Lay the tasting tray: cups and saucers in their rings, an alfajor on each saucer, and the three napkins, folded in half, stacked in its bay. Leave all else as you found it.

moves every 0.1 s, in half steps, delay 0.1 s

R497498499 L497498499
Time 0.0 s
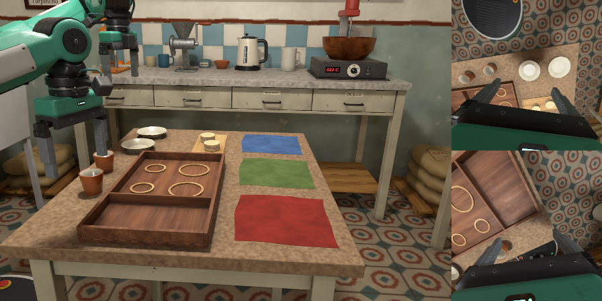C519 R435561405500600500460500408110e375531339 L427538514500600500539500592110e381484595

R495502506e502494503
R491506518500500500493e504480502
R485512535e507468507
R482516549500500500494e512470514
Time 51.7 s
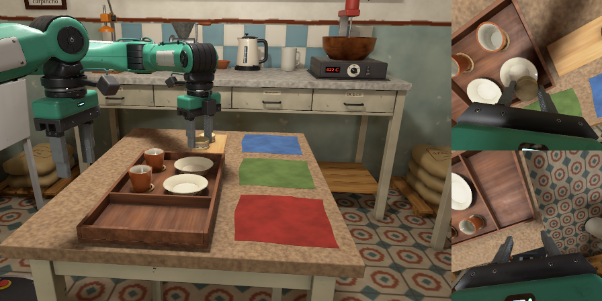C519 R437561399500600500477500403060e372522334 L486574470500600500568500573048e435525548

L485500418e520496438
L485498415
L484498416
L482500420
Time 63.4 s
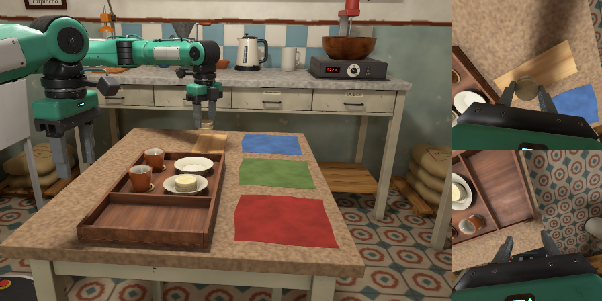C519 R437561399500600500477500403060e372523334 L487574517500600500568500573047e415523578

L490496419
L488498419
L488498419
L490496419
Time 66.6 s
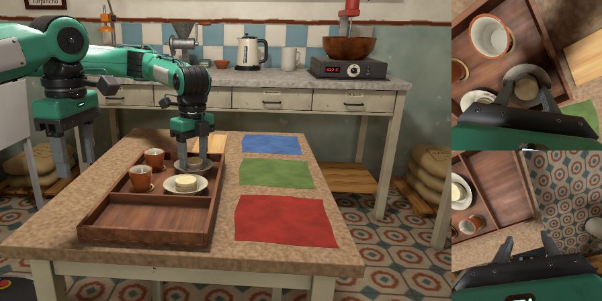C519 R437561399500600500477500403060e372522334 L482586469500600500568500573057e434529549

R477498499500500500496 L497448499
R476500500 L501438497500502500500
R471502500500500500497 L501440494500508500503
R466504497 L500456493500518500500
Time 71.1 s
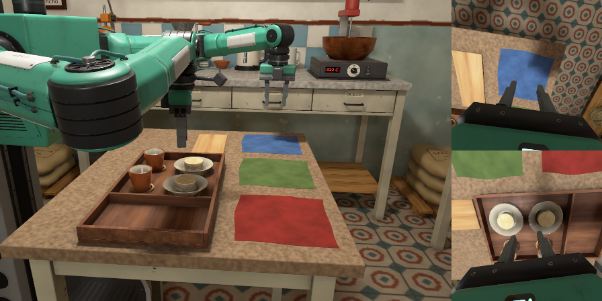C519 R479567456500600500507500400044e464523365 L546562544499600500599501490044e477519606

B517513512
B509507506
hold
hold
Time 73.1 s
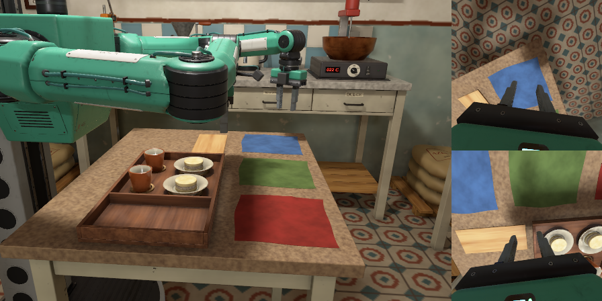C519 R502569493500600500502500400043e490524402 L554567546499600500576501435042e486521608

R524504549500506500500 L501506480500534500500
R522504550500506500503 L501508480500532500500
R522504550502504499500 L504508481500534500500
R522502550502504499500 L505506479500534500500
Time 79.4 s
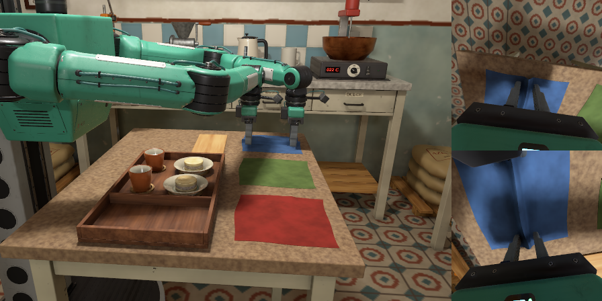C519 R523593535500600500489500401024e491533448 L559593531500600500489500401024e492533595

R499504498500500500496 L499508498500500500496
hold
R499504498500500500497 L497508499500500500497
hold
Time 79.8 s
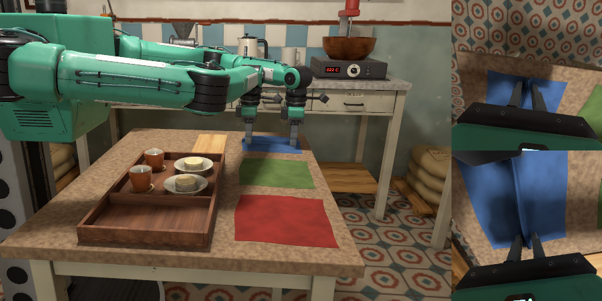C519 R523593535500600500489500401018e491533448 L559593531500600500489500401018e492533595

R498504497500500500497 L497508499501500502497
hold
hold
R499504498500500500497 L497508499500500500497
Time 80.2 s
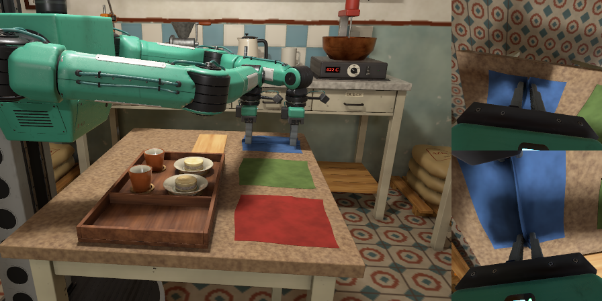C519 R523593535500600500489500401015e491533448 L559593531500600500489500401015e492533595

hold
L497508499500500500497
hold
R499504498500500500497 L497508499500500500497
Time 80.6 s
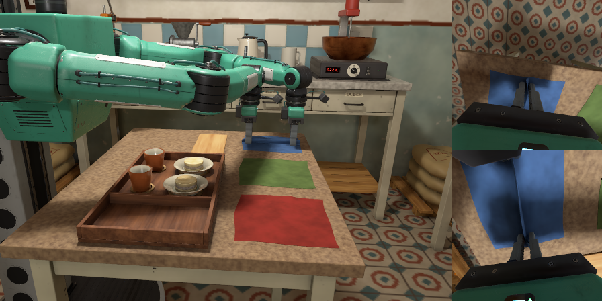C519 R523593535500600500488500401012e491533448 L559593531500600500489500401010e492533595

hold
R499504498500500500497
hold
L497508499501500502495
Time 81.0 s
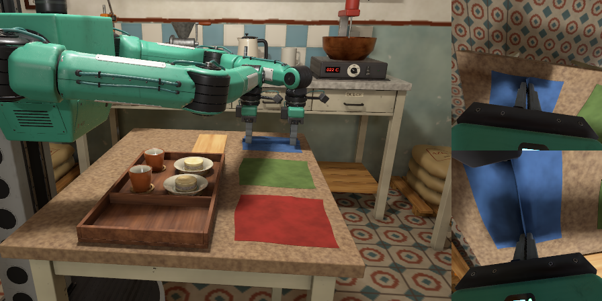C519 R523593535500600500488500401003e491533448 L559593531501600500489500401004e492533595

hold
hold
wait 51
R498494497 L497498499
R498484497 L497490499e503490498
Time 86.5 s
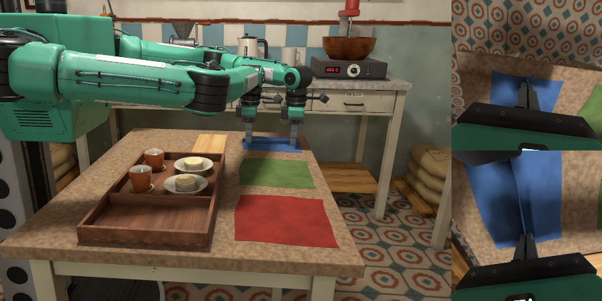C519 R523593535500600500488500401002e491533448 L559593531500600500489500401002e492533595

R499472498 L497474499
R496460498500500500495 L496458498
R496450498 L496450498
R498450497 L496450498
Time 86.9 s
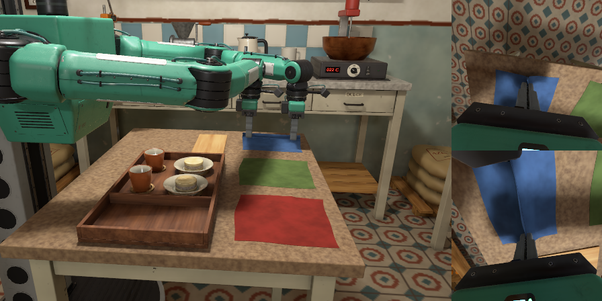C519 R523586535500600500489500401002e491531447 L559587531500600500489500401002e492530596

R499450496 L498448497
R499448496 L499448498
R499446498 L500446500
R497448499 L498446501
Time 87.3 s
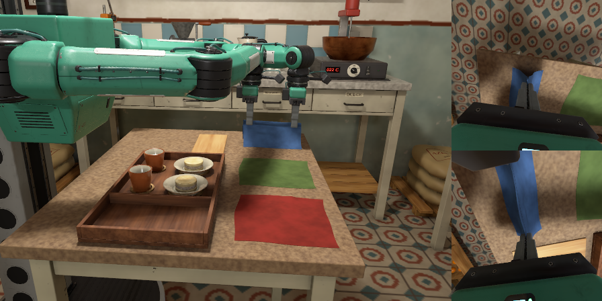C519 R523575535500600500488500401002e492525447 L559576531500600500489500401002e492526596

R496450501 L497448499e504474495
R497452499 L498448497e504472492
R499456498 L499454496
R499460498 L499460496
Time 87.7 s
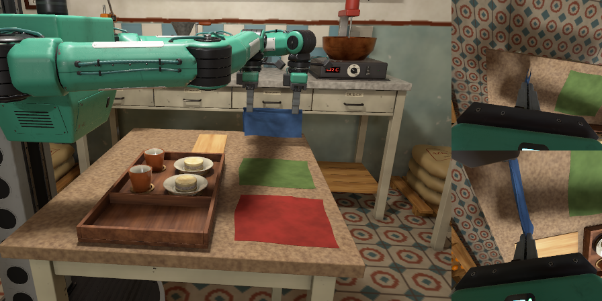C519 R523565535500600500488500401002e491519447 L559565531500600500489500401002e492520595

R497468499 L498470497
R497476499 L496476498
R499484498 L497482499
R499488498 L497486499
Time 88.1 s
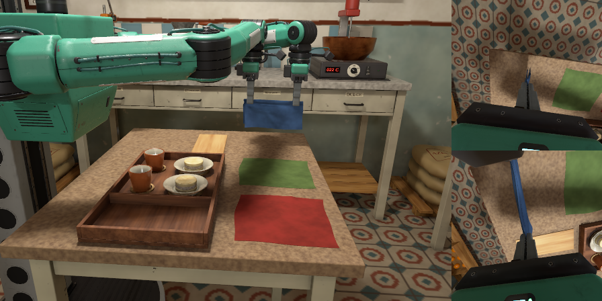C519 R523559535500600500488500401002e491515448 L559559531500600500489500401002e493517595

R496492498
R496496498
hold
hold
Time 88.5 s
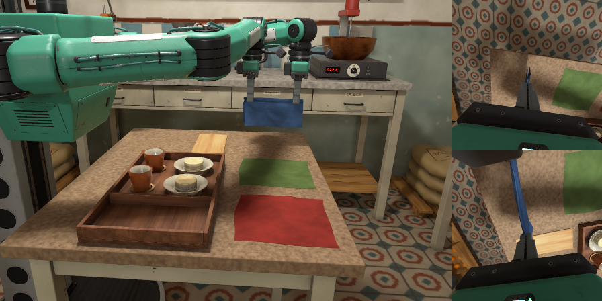C519 R523558535500600500488500401002e491514448 L559558531500600500489500401002e493516595

hold
hold
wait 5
B500499496
B500497483
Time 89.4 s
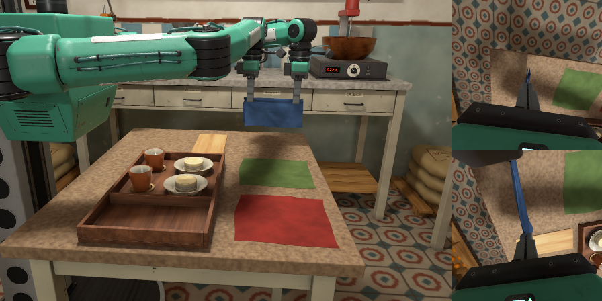C519 R523558535500600500488500401002e491514448 L559558531500600500489500401002e493516595

B501494467
B501492453
B501489442
B500488434
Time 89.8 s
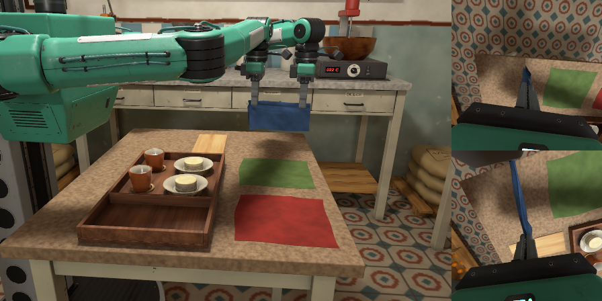C519 R526558524500600500482500402002e487514436 L561558517500600500482500402002e502516582

B500488432
B501488433
B501489438
B501491448
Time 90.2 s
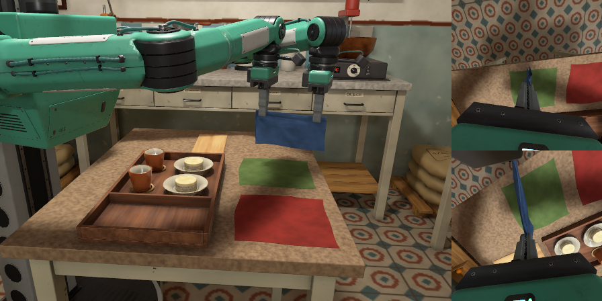C519 R528558485500600500461500408002e473514411 L562558471500600500461500408002e517516551

B500493463
B500496478
hold
hold
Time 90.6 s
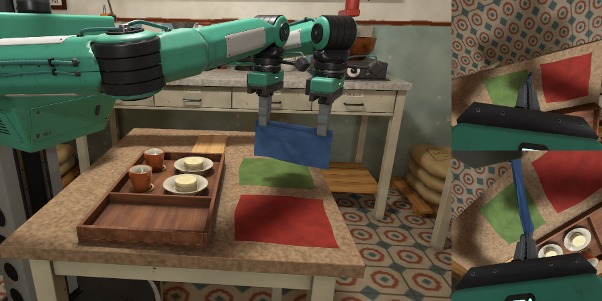C519 R526558464500600500450500413002e463514397 L558558446500600501450501413002e522516531

hold
hold
hold
L496496498
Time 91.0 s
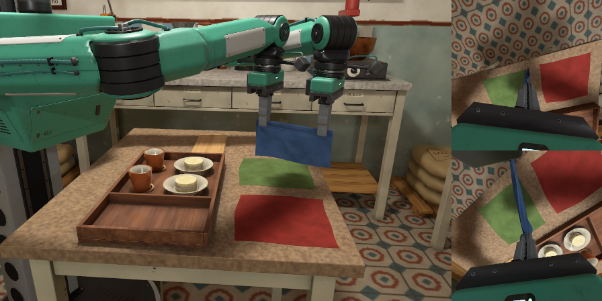C519 R527558464500600500450500413002e463514397 L558558446500600500450500413002e523516531

hold
hold
hold
hold
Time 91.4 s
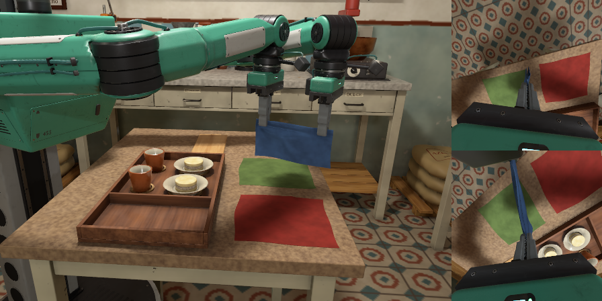C519 R527558464500600500450500413002e463514397 L558558446500600500450500413002e523516531

hold
hold
hold
R486498487500498500500 L487498492500498500500
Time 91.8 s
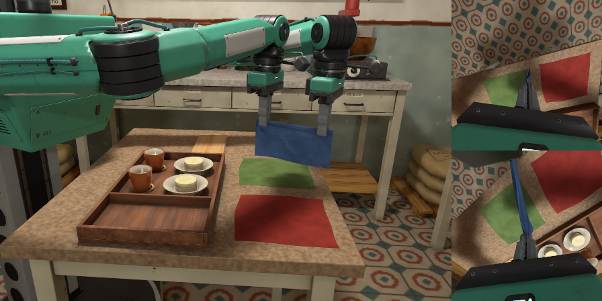C519 R527558464500600500450500413002e463514397 L558558446500600500450500413002e523516531

R473498475500496500500 L478498481500496500500
R458498461500494500500 L465498471500494500500
R447498454500490500500 L454498461500490500500
R439498447501488502500 L444498458500488500500
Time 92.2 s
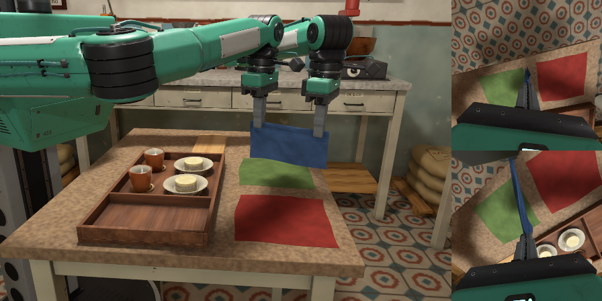C519 R522558460500600500452500412002e461514390 L554558443500600500453500412002e523517529

R436498442501488502500 L442498455500488500500
R435498441501488502500 L441498453500488500500
R434500439499488503500 L440498452500488500500e498496458
R434500439499488503500 L440498452500488500500e497494456
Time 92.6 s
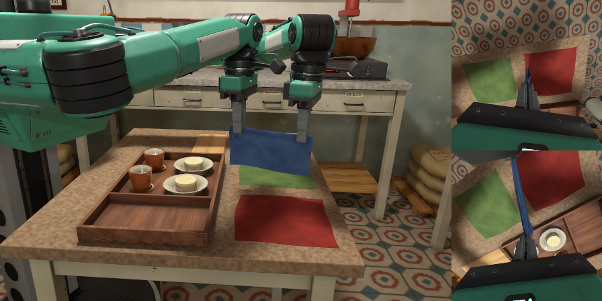C519 R509558448500600501461501408002e454516373 L542558433500600500461500408002e522517523

R435498438500488500500 L438498453500488500500
R435498438500486500500 L438498455500488500500
R435498438499486503500 L439498457500488500500
R433498442499488503500 L438498460501486502500
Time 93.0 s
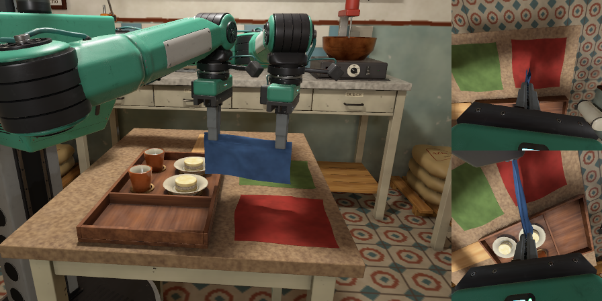C519 R495558434500600501470501405002e445517357 L529558423500600500470500405002e521517514

R428498448498488501500 L435500465499486503500
R423498458500488500500 L427500472498488501500e494500470
R419498471501488502500 L421502484500488500500e495498479
R417500485499488503500 L420500497500488500500
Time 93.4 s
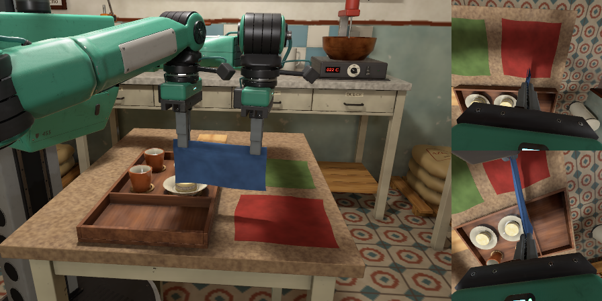C519 R480558423500600500479500402002e433518344 L515558415499600500479500402002e520517507

R416502495498488501500 L417502506500490500500
R421504498498490501500 L419502512500490500500
R424506499501490502500 L420504511501490502500
R431512499501490502500 L429510510501490502500
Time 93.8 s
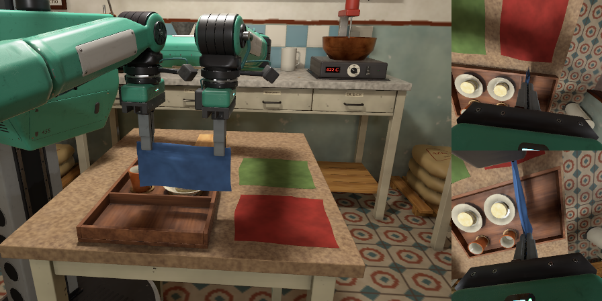C519 R462559420499600500487500401002e425519338 L498559416500600500488500401002e520517505

R444518497500492500500 L444518510500492500500
R466524499 L466526507e499510496
R484526501 L485528503
R496522501 L498522501
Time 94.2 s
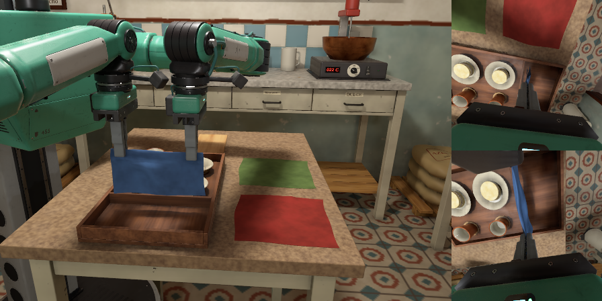C519 R450563420500600500493500400002e419522334 L486563417500600500493500400002e519520503

R498514501 L501514502
L499508503
R498500501
L498498501
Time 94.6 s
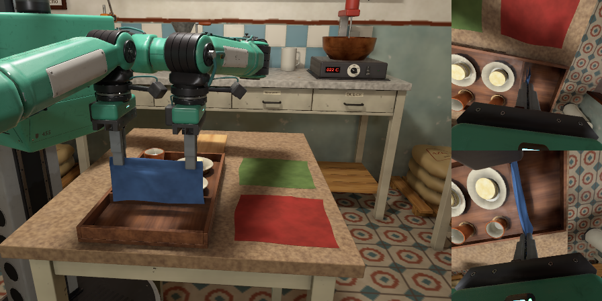C519 R450566420499600500493500400002e419525334 L486567417499600500493500400002e519522503

hold
R499500503
hold
L499498503
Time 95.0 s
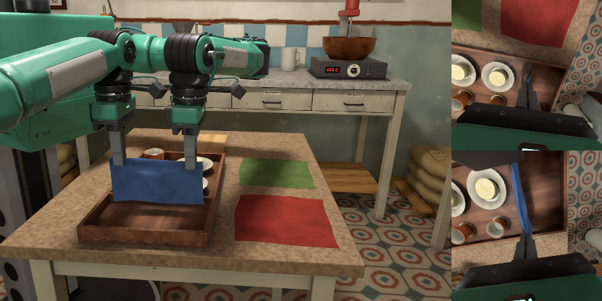C519 R450566420499600500493500400002e419525334 L486567417499600500493500400002e519522503

hold
L499498503
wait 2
R498500501503500501500 L499500503504500499500
R498504501507500500500 L499504503507500500500
R498508501513500498500 L498508501512500499500
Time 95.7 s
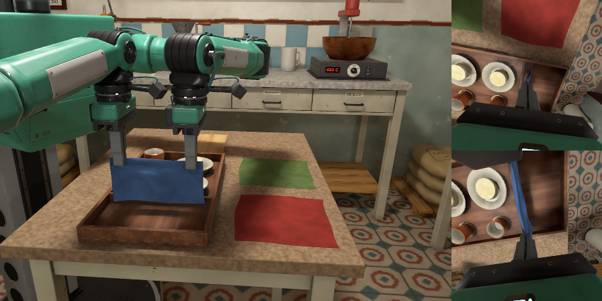C519 R450567420499600501493501400002e418525334 L486567417500600501493501400002e519521503

R498508504518500498500 L497510502518500498500
R497510502520500498500 L497512502520500498500
R497512502523500499500 L498512501523500499500e487462463
R497514499523500499500 L500512500523500499500e483444458
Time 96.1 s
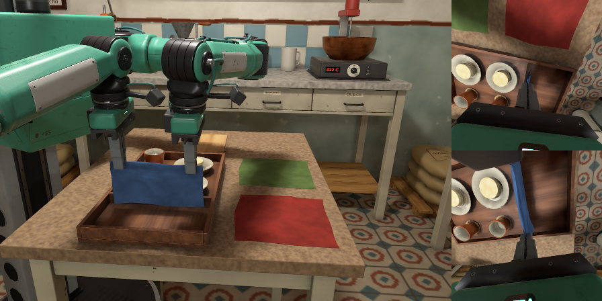C519 R449569420500599513493513401002e412530330 L485570417500599513493513401002e517521497

R498514497522500500500 L498512497520500498500e482454459
R497516492519500499500 L497516492519500499500e479474456
R498516487518500498500 L501516487518500498500e477484453
R499514484515500497500 L499514484515500497500e478490457
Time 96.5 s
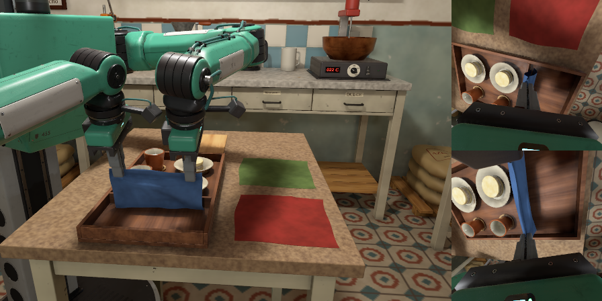C519 R449572419501596529493529405002e400536326 L485573416501596529493529405002e513511488

R498514482513500498500 L497514485512500499500e479494459
R499516484509500499500 L497514485507500500500e483502468
R500516486504500499500 L498514487504500499500e486510473
R496514488503500501500 L498514489e489512476
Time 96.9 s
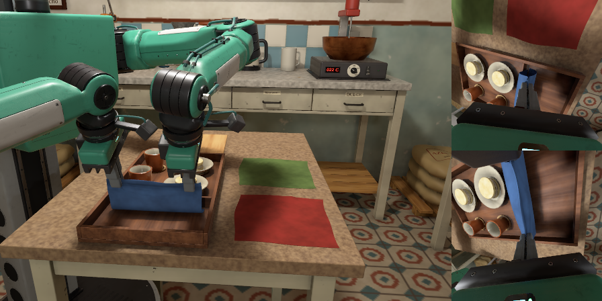C519 R449576415502592538493539408002e390539323 L485576412502592538493538408002e509510480

R498510489503500501500 L498510489502500499500
R497508492 L497508492502500499500
R497506495 L498504494
R497502499500500500500 L500502500
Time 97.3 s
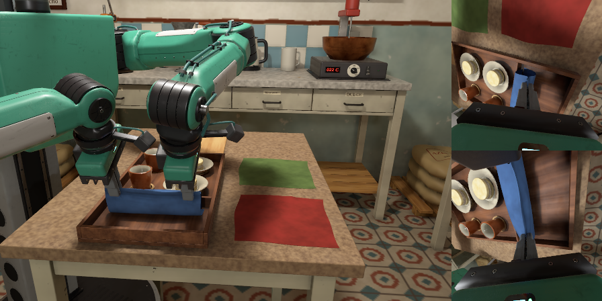C519 R449579412502592540493540409002e385540322 L485579410502592540494540409002e507511476

L499500503
L499498503
hold
hold
hold
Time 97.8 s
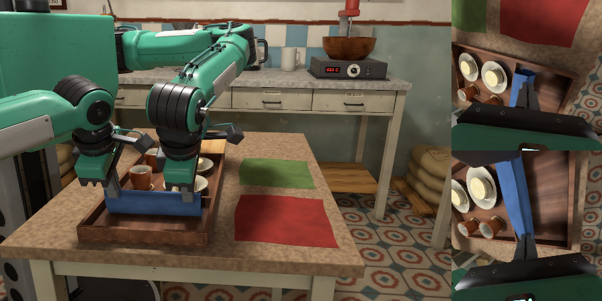C519 R448579411502591540493540409002e385541322 L485580409502592540494540409002e507512476

R501498504 L499498503501500502500
R502498506
hold
hold
hold
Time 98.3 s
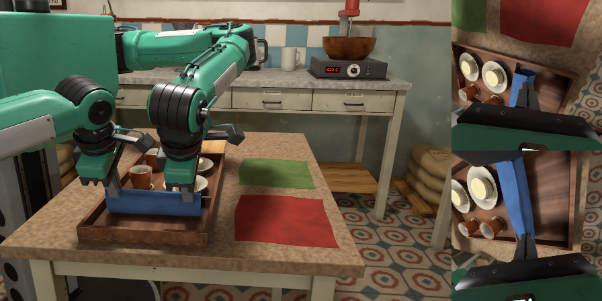C519 R449579412502591540493540409002e385541322 L485580409502591541493541409002e507512475

R499502498 L499500498
R498504494 L498502494502500499500
R499506491502500499500 L498504489
R498506487 L497506485
R499506484503500501500 L496510483
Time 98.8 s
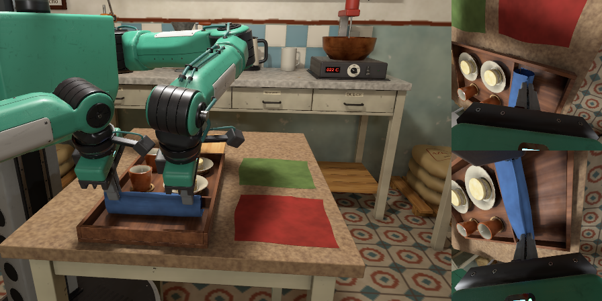C519 R449580410502591541493541409002e383541322 L485580407502591542493542409002e505513473

R498508482 L499510484502500499500
R498512482 L499512484
R497512485 L497512485
R498512487 L498514487
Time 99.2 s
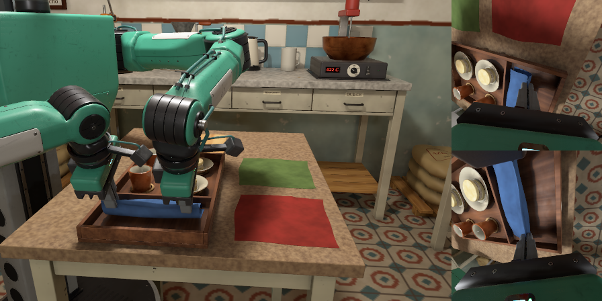C519 R448582406502591542493542410002e379541321 L484583403502590542494543410002e503515469

R500514486 L498514487
R499514488 L498514489
R499514491 L497512492
R498510494 L498508494
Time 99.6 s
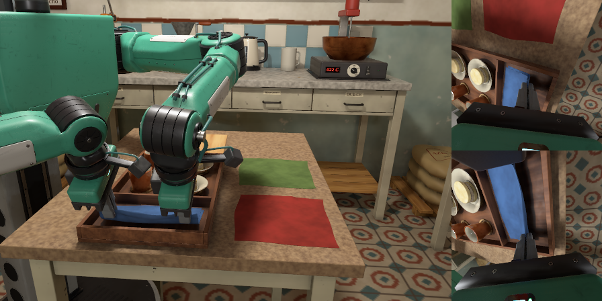C519 R448586403502591542493542410002e376542321 L484586400502590542494543410002e500517466

R498506497 L499506496
hold
R499500503
hold
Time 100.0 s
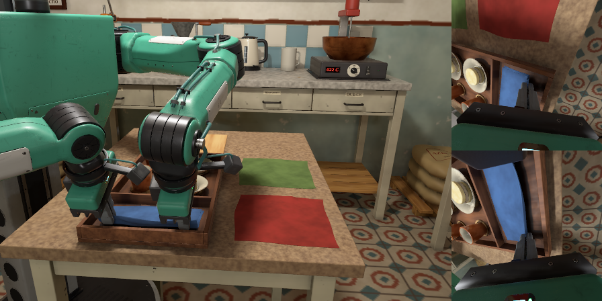C519 R448588401502591542493542410002e374542321 L484588399503591542494542410002e499519465

hold
R498498501500500500514 L499498503500500500515
R498498501500500500512 L499498503500500500512
hold
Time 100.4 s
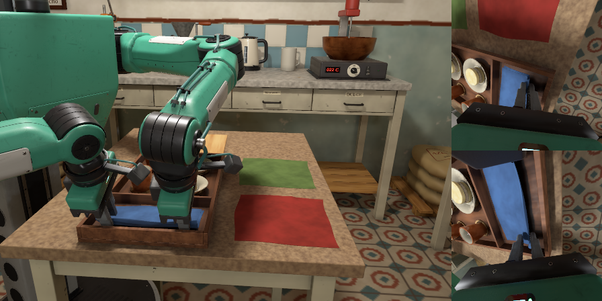C519 R448588401502591542493542410016e374542321 L484588399503591542494542410015e499519465

hold
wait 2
R500494500 L498494501
R501488497 L499488498
R499482496 L498482494
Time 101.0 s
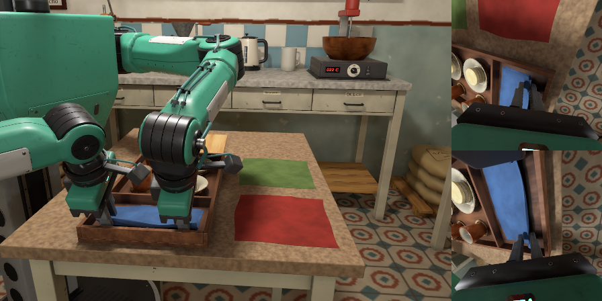C519 R448587401502591542493542410014e374542321 L484588399503591542494543410014e499519465

R498478494 L499476491
R499474491 L498472489e488486486
R499472488 L498472489e487484485
R498474489 L499474491
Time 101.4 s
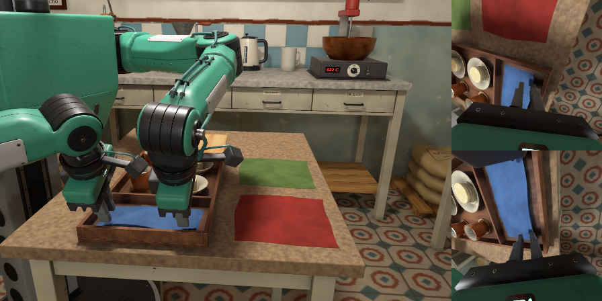C519 R448583399502591542493542410014e373540321 L484583396502591542494542410014e498516463

R499478491 L500478493
R499482496 L499482496
R501484497 L499486498
hold
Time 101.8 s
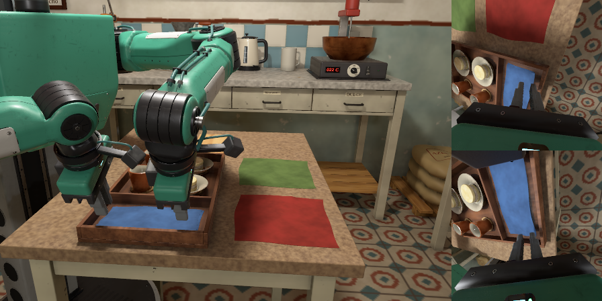C519 R448578397502591542493542410014e372538320 L484579394503591542494542410014e496514462

R498496501 L498498501
hold
hold
R508492512496500501505 L508490512496500501505
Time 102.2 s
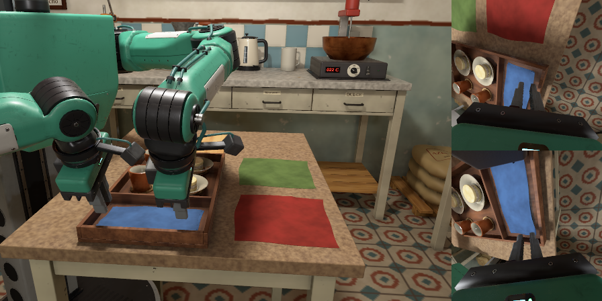C519 R448577396502591542493542410014e372537320 L484578394503591542494542410014e496514462

R519484521490500500516 L518482522488500501516
R533476533483500500500 L532476532481500501500
R544470543477500501510e606482517 L542472539477500501510e550476572
R551468552474500501500 L550470548475500503500
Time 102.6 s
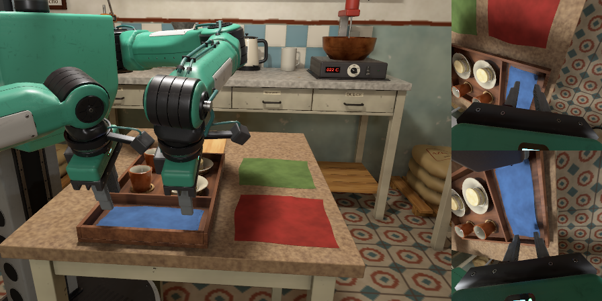C519 R452575400502593536493536407030e381537321 L487575397502593535493535407030e502511469

R554472560477500501500 L553474556477500501500
R556484564484500501500 L556482561484500501500
R558494567488502501500 L560490566491500501500e535496583
R558500567493502500500 L559498568494500502500e530498582
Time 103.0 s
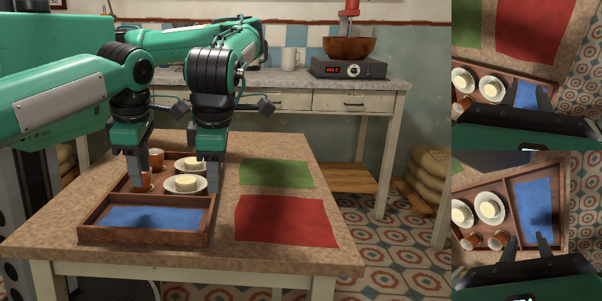C519 R464570412500598520493520402040e408533329 L499570408501598520493520402040e514508489

R560502570494502499500 L562498572494502502500e526502584
R559502571494502499500 L559500571494502499500e521506580
R556502571494500499500 L556502571494502499500e518506580
R556502571494500499500 L554500572496502501500e514506580
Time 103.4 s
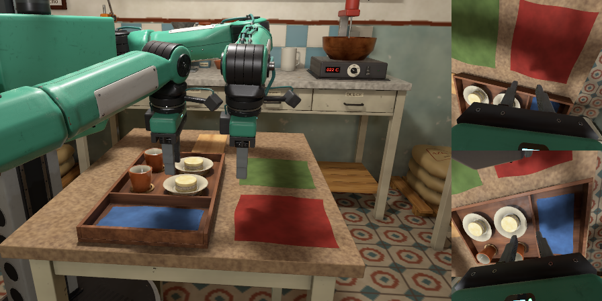C519 R477570427500599515491515402040e428532341 L513571423501599515492515401040e519507508

R556502571494502499500 L557500572494500502500e510506578
R556504571494502499500 L558502570493500500500
R556500571494502499500 L558502567494502499500
R556500571494502499500 L556504568496502501500
